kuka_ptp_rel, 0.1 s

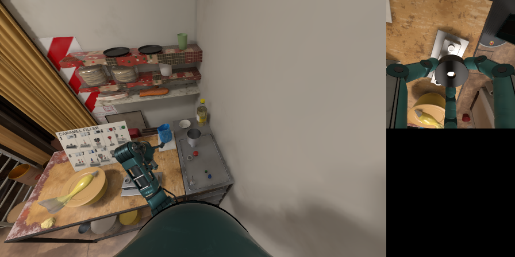R joints -41 21 114 -29 -103 -149, 426 231 1097, 0 -1 -100, -100 8 0, 47, tips 0 -30 152, 28 16 152, -28 16 152. Torso joints 840. Base. Head 0 48. Camera 109 0 1733, 67 0 -74, 0 -100 0

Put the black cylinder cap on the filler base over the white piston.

PTP_REL {A1 -0.90, A2 0.44, A3 0.06, A4 1.71, A5 0.69, A6 -1.72}
GRIP(32.4)
